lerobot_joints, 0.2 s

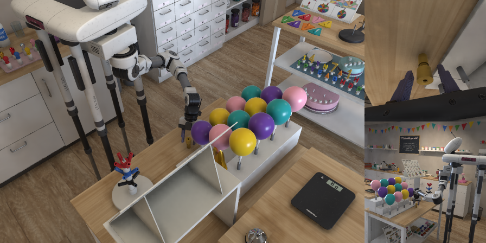R joints -100 69 110 133 105 70 34, 556 56 810, 15 -39 -91, 93 37 0, 50. Torso joints 686. Base. Camera 1250 -767 2004, -47 54 -70, 78 63 -5
{"j1.pos": -100.0, "j2.pos": 69.1, "j3.pos": 110.0, "j4.pos": 133.0, "j5.pos": 104.9, "j6.pos": 69.8, "j7.pos": 34.1, "grip.pos": 46, "t1.pos": 686.2, "forward.pos": 0.0, "left.pos": 0.0, "turn_left.pos": 0.0}

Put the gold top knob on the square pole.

{"j1.pos": -100.2, "j2.pos": 69.1, "j3.pos": 110.1, "j4.pos": 133.1, "j5.pos": 105.0, "j6.pos": 69.7, "j7.pos": 34.2, "grip.pos": 9, "t1.pos": 686.2, "forward.pos": 0.0, "left.pos": 0.1, "turn_left.pos": 0.0}
